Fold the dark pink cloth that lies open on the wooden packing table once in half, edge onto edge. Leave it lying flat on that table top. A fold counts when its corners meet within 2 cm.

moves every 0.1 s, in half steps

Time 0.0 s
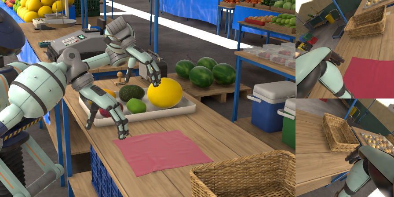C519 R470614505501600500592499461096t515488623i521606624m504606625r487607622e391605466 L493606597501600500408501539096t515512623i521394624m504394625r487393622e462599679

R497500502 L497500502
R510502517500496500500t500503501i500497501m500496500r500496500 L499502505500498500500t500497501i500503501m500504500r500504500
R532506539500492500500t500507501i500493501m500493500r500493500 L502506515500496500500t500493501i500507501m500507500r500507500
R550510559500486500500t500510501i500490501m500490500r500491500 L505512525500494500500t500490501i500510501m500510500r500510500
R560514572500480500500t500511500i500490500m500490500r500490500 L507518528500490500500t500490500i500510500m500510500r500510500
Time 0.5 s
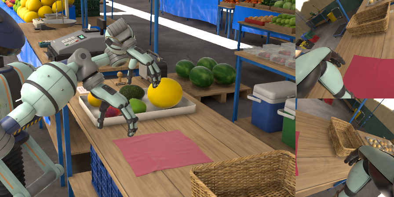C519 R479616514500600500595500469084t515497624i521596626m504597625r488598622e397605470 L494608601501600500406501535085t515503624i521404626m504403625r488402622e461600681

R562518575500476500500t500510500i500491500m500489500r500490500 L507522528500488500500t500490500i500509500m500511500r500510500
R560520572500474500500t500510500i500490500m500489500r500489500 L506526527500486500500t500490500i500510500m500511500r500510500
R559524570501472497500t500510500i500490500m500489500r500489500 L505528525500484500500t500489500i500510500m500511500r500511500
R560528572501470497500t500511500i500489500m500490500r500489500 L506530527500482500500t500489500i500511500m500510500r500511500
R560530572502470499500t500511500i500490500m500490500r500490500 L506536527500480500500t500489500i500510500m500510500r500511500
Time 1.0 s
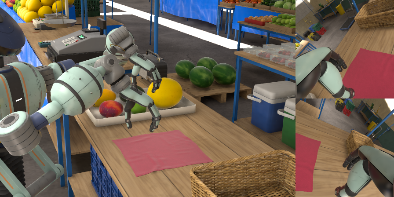C519 R496623534500600500600500495051t515513624i521579626m504580625r488580622e411607484 L496617608501600500402501520052t515487624i521421626m504420625r488420622e459604687

R559532570502470499500t500499500i500500499m500499500r500495500 L506540527500476500500t500501500i500501500m500501500r500505500
R558538568501468497500t500504500i500498500m500498500r500495500 L506544527500472500500t500496500i500502500m500502500r500505500
R557542566501470497500t500499500i500497500m500498500r500498500 L505548525500470500500t499500500i500503500m500502500r500501500
R553546564502472499500t500504500m500495500r500497500e541532578 L504556523500470500500t500496500i500506500m500505500r500503500
R549552560502474499500t500505500i500496500m500496500 L504560523500468500500t500499500i500501500m500501500
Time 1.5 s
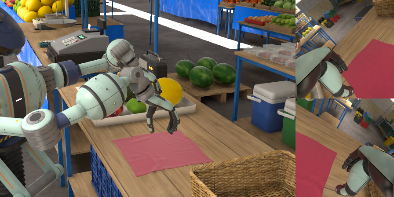C519 R511633551499600500598501520044t515516625i521575625m504575625r488574622e421611501 L498629614500600500400500496043t515483625i521426626m504425625r488425622e457610690

R542556552501478497500i500498500m500499500 L503564521500466500500t501494499i500503499m500501499
R533558545499482498500t500509498i500495499m500498499e521518564 L503568517500468500500t500499500i500501500m500502500e509522488
R525558534500486500500t500501500i500499500m500499500e516506555 L501570513500472500500t500499500i500501500m500501500
R517558525502492499500e510508541 L499568510500476500500t500496500i500503500m500501500
R507550517501496497500e511508531 L499560505502484499500t500499500i501500500m500501500
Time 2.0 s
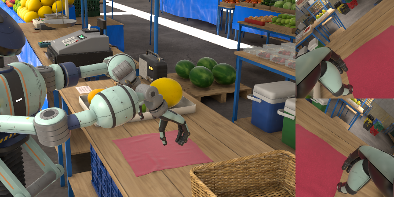C519 R521651562499600500594501535035t515522624i521572625m504573625r488573622e426615513 L500650618500600500406500466036t515478624i521429625m504427625r488427622e457616691

R501542509i500501500e506510522 L498552504502492499500t500497500i500501500
R498526504e504506519 L497534502t500501500i500498500
Re504510519 L497514502
R494498501 Li500499500
hold
